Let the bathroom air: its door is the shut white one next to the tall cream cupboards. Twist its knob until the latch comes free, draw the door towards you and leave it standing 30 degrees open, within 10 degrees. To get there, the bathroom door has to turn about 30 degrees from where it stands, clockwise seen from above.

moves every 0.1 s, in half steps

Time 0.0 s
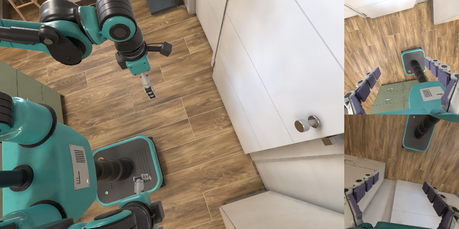C573 R474629225499600499471501596116e385517202 L464627318500600501528501404116e376520291

R497498500 L497498500
R497500500 L497500500
R497508500e504510502 L497508500e504512502
R497518500e504522502 L497518500e503524500
R499532499e503538500 L499532499e503538500
R499544499e504548502 L499544499e503548500
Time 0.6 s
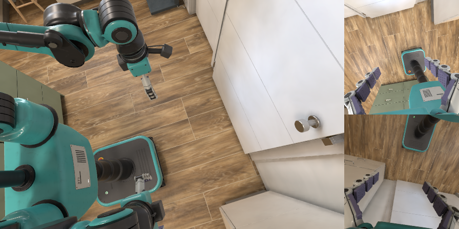C573 R474632225499600499471501596116e385520202 L464630318499600501528501404116e376523292

R499556499e508554503 L499556499e507554502
R497562500e511556503 L497562500e508558503
R497562500e510556502 L497562500e507558502
R497558500e507556502 L497558500e507558502
R497554500e504556502 L497554500e504556502
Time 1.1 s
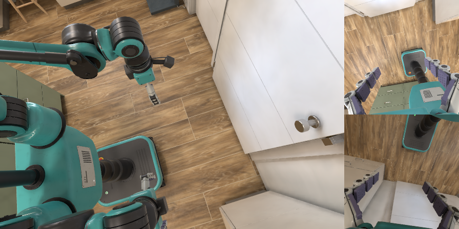C573 R474644225499600499471501596116e386531202 L464643318499600501528501404116e377534292

R497550500e503556500 L497550500e503556500
R497552500e503556500 L497550500e503556500
R497554500e504556502 L497552500e504556502
R497552500e504556502 L499552499e504556502
R499552499e504556502 L499554499e504556502
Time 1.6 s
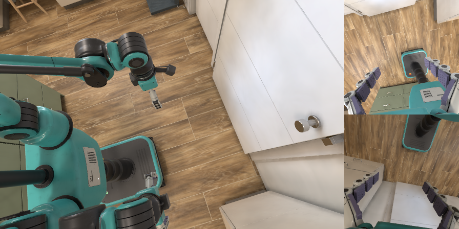C573 R474656225499600499471501596116e386542202 L464654318499600501528501404116e377545292

R499550499e503556500 L499552499e503556500
R499552499e504556502 L497552500e503556500
R497552500e504556502 L497552500e503556500
R497552500e504556502 L497552500e503556500
R497552500e503556500 L497550500e503556500
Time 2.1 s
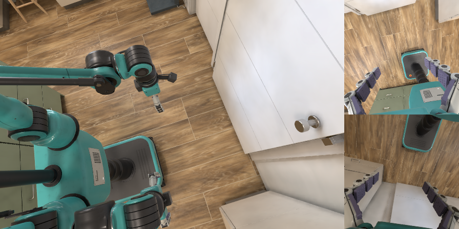C573 R474667225499600499471501596116e386553202 L464665318499600501528501404116e377556292

R497552500e503556500 L499552499e503556500
R497550500e503556500 L499550499e503556500
R497550500e503556500 L499552499e503556500
R499552499e504556502 L499552501e503556500
R499550499e503556500 L499548501e501556501
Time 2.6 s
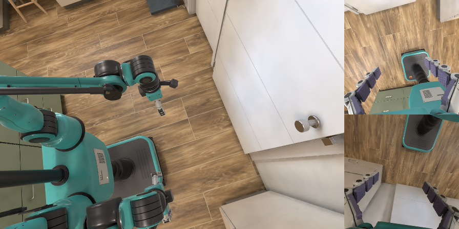C573 R474678225499600499471501596116e386564202 L464676318499600501528501404116e377567292

R500542500e497556500 L499540501e497554500
R499528501e496544498 L497528500e496544498
R497514500
hold
L499500499
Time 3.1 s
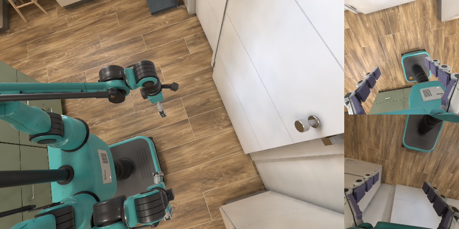C573 R474684225499600499471501596116e385572202 L464682318499600501528501404116e375575291

hold
hold
hold
L497498500
R501498501500498497500 L496498504
R510498505502494496500 L494500511500498500500
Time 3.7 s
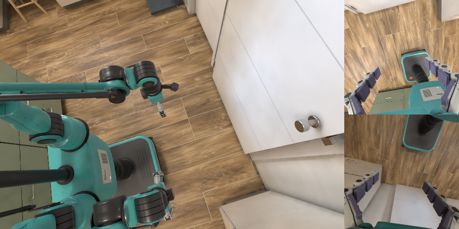C573 R474684225499600499470501595116e385572202 L464682318499600501528501404116e376575292

R518498511500492492500 L493498519500494500500
R526496514503488489500 L490498525500492500500
R533494516502486485497 L488496532500492500500
R539492519502484485500 L487496536500492500500
R543490521501482483496 L486496539500490500500
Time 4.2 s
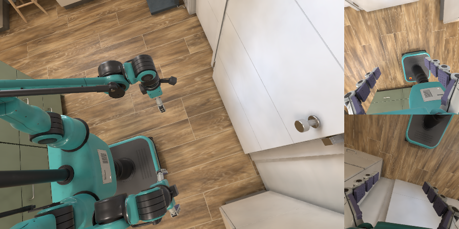C573 R481683228508600501462502592116e386572202 L462682324499600501532501405116e375575293

R548492524501482480500 L485498543500488500500
R550492526500482479500 L482500546501488499500
R552492528497480476500 L480500550501488499500
R554490530496480474494 L476500551501486499500
R558490532494480473500 L474498552500486500500
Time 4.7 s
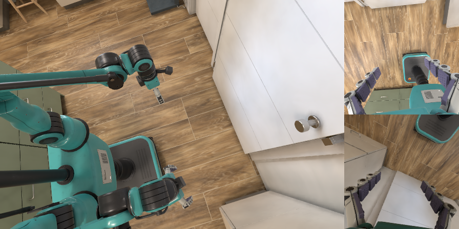C573 R492682234522597501450510586109e389572203 L459682333500600501541501409116e375575294

R563490532495480470500 L472498552500484500500
R566490535492480470500 L469496555501484501500
R567490536490482468496 L467496556501484501500
R569490535489482467500 L466498558501484501500
R572490535489482467497 L463500557500484500500
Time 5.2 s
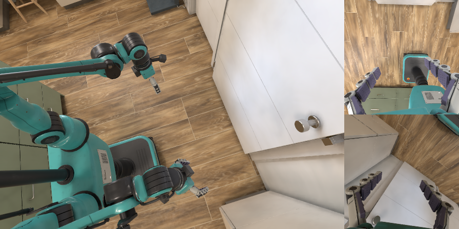C573 R506681241542591499443527578103e393573206 L453682344499600500551501414116e374575297

R576490534486482467500 L460498557500482500500
R577490536485484465500 L457496557500482500500
R576488537482484462500 L457496560501482501500
R576486540482484462496 L455498561503482500500
R576484540481484461500 L454498560503482500500
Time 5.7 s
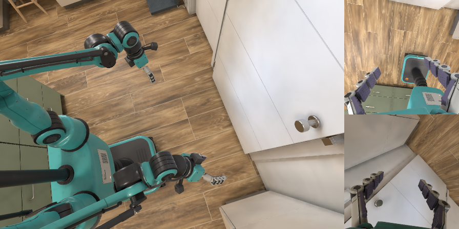C573 R522679248563578495444549567098e402575211 L445683356499600500561501421116e372575299

R577484538481486461500 L453498558500482500500
R578484540478486461500 L452496554500482500500
R578484540478486461496 L449494551501482501500
R577486538478484461500 L448492549501482501500
R576486537478484461500 L446492548501480501500
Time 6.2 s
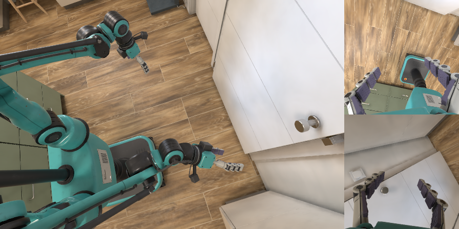C573 R538676257582557493454572552094e413580219 L435682367499600500571500429116e370575301

R574488538480484462500 L446496548500480500500
R573488540480484462496 L445498546500482500500
R571490538480482462500 L445500546501482501500
R570490537481482463500 L445498544501484501500
R566490535481480463500 L447496539501484501500
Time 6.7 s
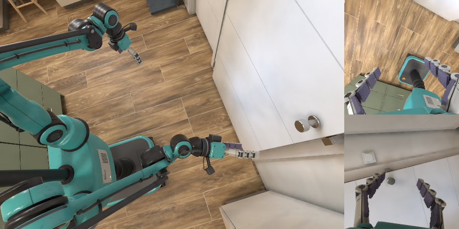C573 R553674265594533497470589536090e425588227 L424682377499600500579500439116e368575303

R566490535481480466496 L446496535501484501500
R565490533481480469500 L444498534501484501500
R565490533482478471500 L444500534501484501500
R562490530482478473500 L446500532501486499500
R558490526484478476497 L450498528501486499500
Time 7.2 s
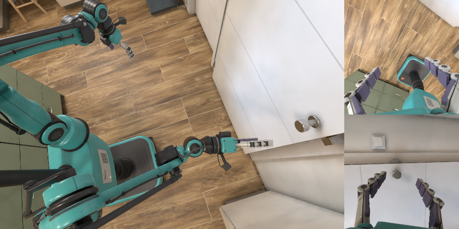C573 R566673272599513508486597520084e436598231 L414683384499600500585500448116e366575305

R554488524484478479500 L452496524500486500500
R550488523486478481500 L455494521501488501500
R545490524484480482500 L456494520501488501500
R540490524487482485500 L461496519501490501500
R536492522487482488500 L462496515500490500500
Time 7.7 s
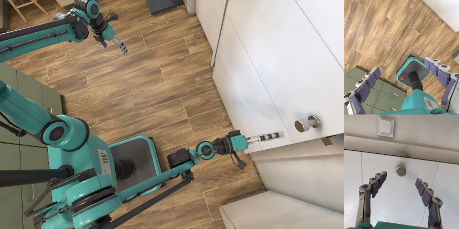C573 R576671278598502521496600508083e443605230 L405683388499600500589501455116e364575305

R533492519488484489497 L465496512500492500500
R530492513489486491500 L470496508500492500500
R523494511492488494500 L477496507
hold
R504496502 L493496501
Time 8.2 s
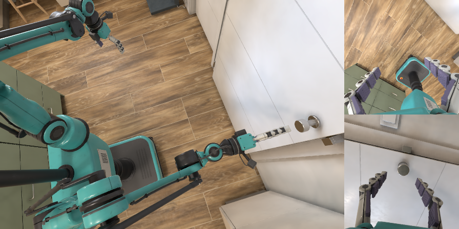C573 R582671281596499529500600501083e447609230 L400683390499600500591500459116e363575306

hold
R500496497
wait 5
R497494497 L497494497
R498494494 L496492496
R498492494
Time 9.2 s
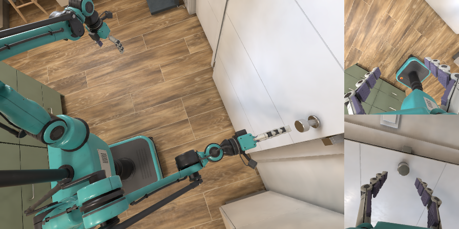C573 R582671281596499529500600501080e447609229 L400682390499600500591501459116e363575306

R498494494
hold
L500496497
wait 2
R508498500
R524500506
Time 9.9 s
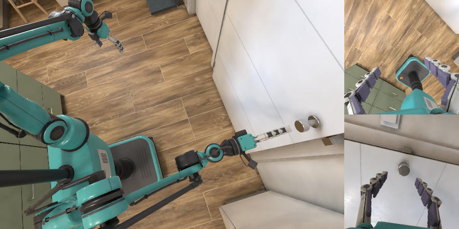C573 R582670281596499529500600501080e447609229 L400682390499600500591501459116e363575305

R541502509
R555506510500500500496
R559506512
R563506514500500500492
R563502516
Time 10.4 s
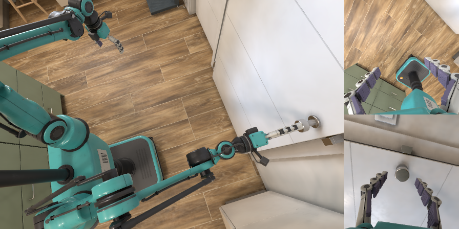C573 R594672284596500529500600501080e452616230 L400682390499600500591501459116e363575305

R560500516500500500488
R553496514
R545494514501500499485
R533492510
R522492507
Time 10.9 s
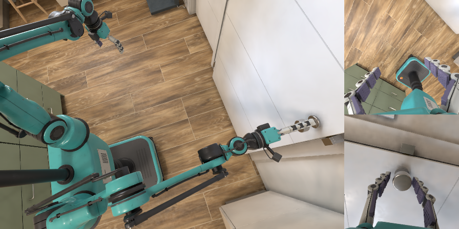C573 R604672287596499529500600501064e456625232 L400682390499600500591501459116e363575305

R513494502
hold
R501496499
R500496497499500499460
R499496499500500500460
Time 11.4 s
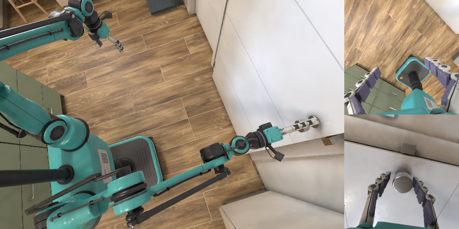C573 R605672287596499529501600501058e457627232 L400682390499600500591501459116e363575305

R499496499500500500460
R499496499500500500460
R499492499500500500490
R499492499500500500490
R499492499500500500490
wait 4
R500492497492500497500
R500492497481500493500
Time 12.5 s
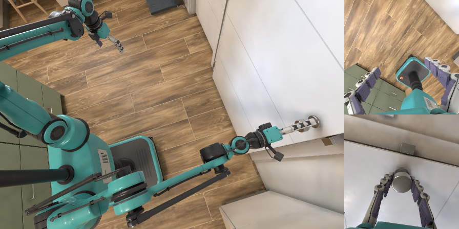C573 R605672287596500529501600500046e457627232 L400682390499600500591501459116e363575305

R500492497468500488500
R500490497460500485500
R502490496451500482500
R500490494447500483500
R500490494443500481500
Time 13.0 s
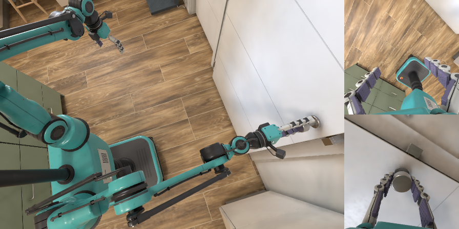C573 R605672288595499530510595472047e457627232 L400682390499600500591501459116e363575305

R500490494443502481500
R499490496443502481500
R499490496443500481500
R497492497446500481500
R497492497447500480500
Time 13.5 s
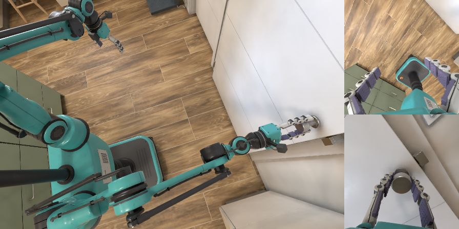C573 R605672287596499530520577439047e457627232 L400682390499600500591501459116e363575305

R497494500454500485500
R497494500460500488500
R497494500469500490500
R497494500479500492500
R497494500486498494500
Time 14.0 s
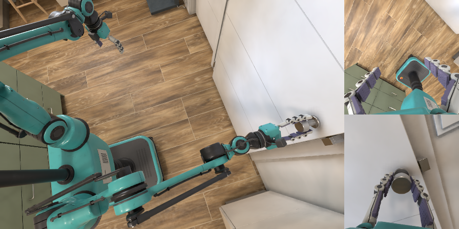C573 R605672287596499530524560424047e457627232 L400682390499600500591501459116e363575305

hold
hold
hold
hold
R497496500489500497500
R497498500479500492500
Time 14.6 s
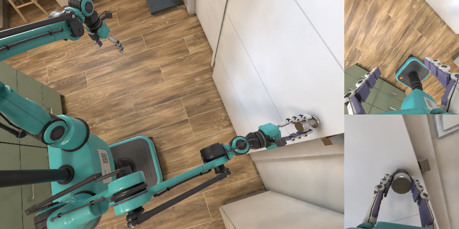C573 R605672287595499530525557422046e457627232 L400682390499600500591501459116e363575305

R497498500467500490500
R497496497458500486500
R497496497455500486500
R497494497457500485500
R497496497462500488500
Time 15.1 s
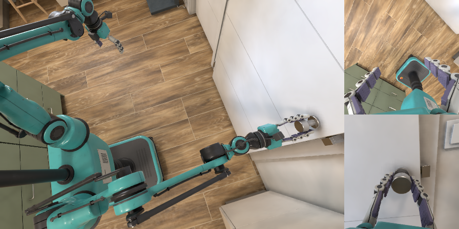C573 R605672288595499531529532410047e457627232 L400682390499600500591501459116e363575305

R499496496471500491500
R499498496482500495500
R499498496490500495500
hold
hold
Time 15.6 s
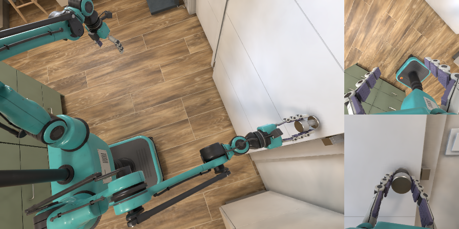C573 R605672288595498530530522407046e457627232 L400682390499600500591501459116e363575305

hold
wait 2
R500496497489500497500
R500498497481500493500
R500498497478500493500
R499498496482500495500
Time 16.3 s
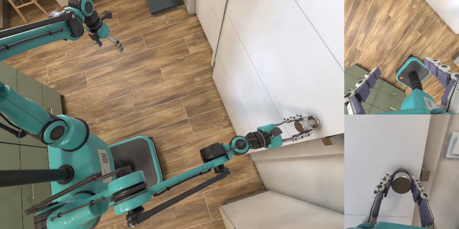C573 R605672288595498530530515406046e457627232 L400682390499600500591501459116e363575305

R496496496488500495500
R492496494
R489496494495502497500
R485494492
R483494493
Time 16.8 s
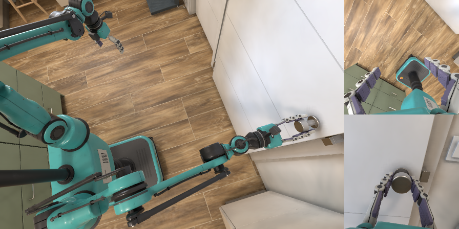C573 R605672288595498530530510405046e457627232 L400682390499600500591501459116e363575305

hold
hold
hold
R488494495493500498500
R492494497486498496500
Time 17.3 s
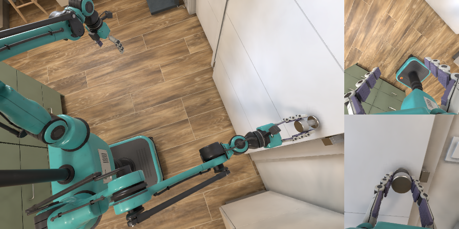C573 R605672288596499530530509405046e456626232 L400682390499600500591501459116e363575305

R495494497476498492500
R495494497467498490500
R496494496461500486500
R496496496458500486500
R496496496462500488500
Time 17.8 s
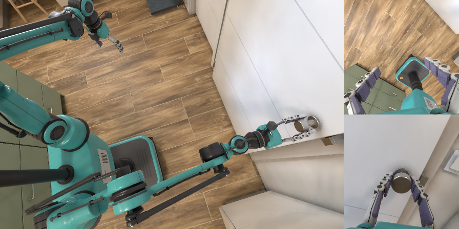C573 R604672288595499530530485406046e456626232 L400682390499600500591501459116e363575305

R495496494471500491500
R492498494
R488498492
R486498494 L497496497
R488496492496502498500
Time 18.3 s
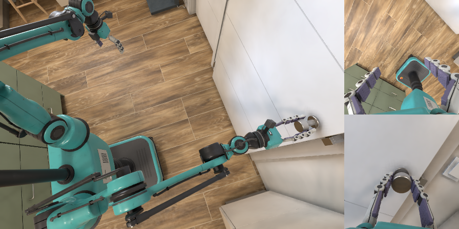C573 R604672288595499531530476408046e456626232 L400682390499600500591501459116e363575305

hold
hold
hold
R495496494499500499500
R500498494500498500500
R503498495508498500500
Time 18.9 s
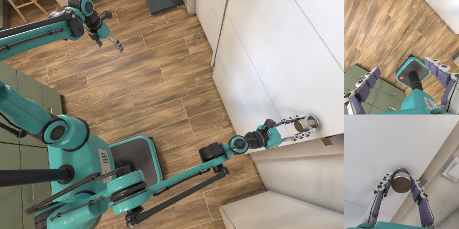C573 R604672287595499530529475408046e456626232 L400682390499600500591501459116e363575305

R504496496518498505500
R503498497533498510500
R502498496546498515500
R500498494553498517500
R500498494558498518500
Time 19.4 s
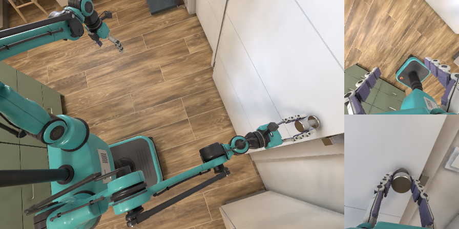C573 R605672288595499530530497405046e457627232 L400682390499600500591501459116e363575305

R500498497560500519500
R500498497563500519500
R500498497563500519500
R500496497563500519500
R500496497563500519500
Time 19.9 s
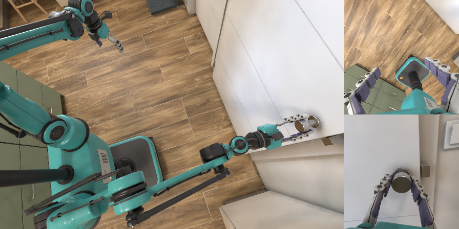C573 R605672287595498530528539412046e457627232 L400682390499600500591501459116e363575305

R500496497561500521500
R500496497557500519500
R501496499550500517500
R500496500540500512500
R499498499532500509500
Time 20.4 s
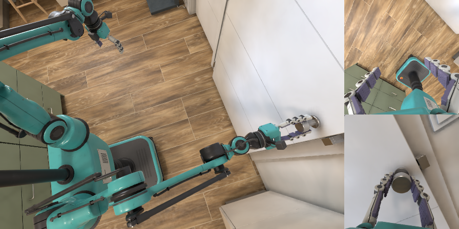C573 R605672287595499530522570432046e457627232 L400682390499600500591501459116e363575305

R499498499522500507500
hold
hold
R499496499
hold
hold
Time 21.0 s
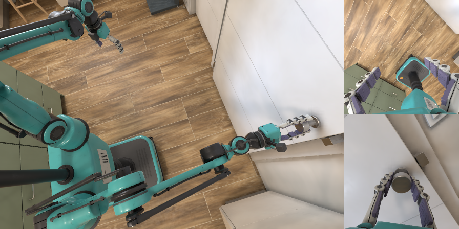C573 R605672287595499530520576438046e457627232 L400682390499600500591501459116e363575305

R496496498
R493496498
R489494497503502500500
R485494495
R482496495503502500500
R479496495503502500500
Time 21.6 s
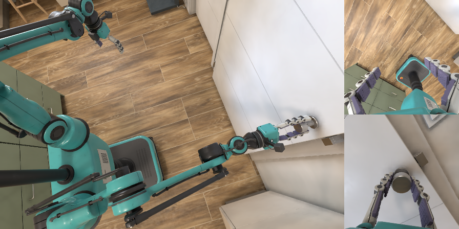C573 R603672287596499529519576438046e456625232 L400682390499600500591501459116e363575305

R476496494503504500500
R476496494
R476496494503504500500
R473496494
R472496493503504500500
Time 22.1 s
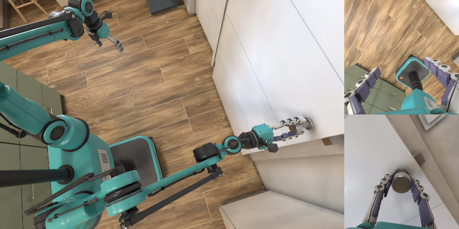C573 R599672286597499526518576438046e454622232 L400682390499600500591501459116e363575305

R471496494503504500500
R473496494503504500500
R476496494
R479496495503502500500
R483496493503502500500
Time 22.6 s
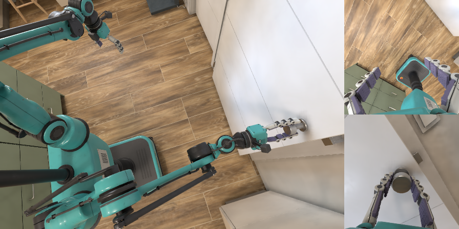C573 R594672285597499524516576437046e452618233 L400682390499600500591501459116e363575305

hold
hold
R497496497
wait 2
R496496496
R493494495
R489494494
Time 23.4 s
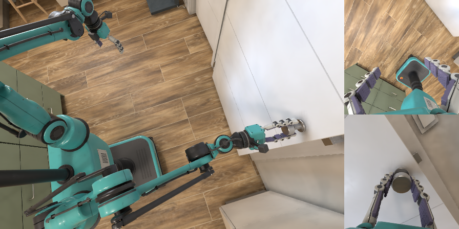C573 R592672284597499523516576437046e451617233 L400682390499600500591501459116e363575305

R486494494503502500500
R483494493
R481494493503504500500
R478496493
R474496491503504500500
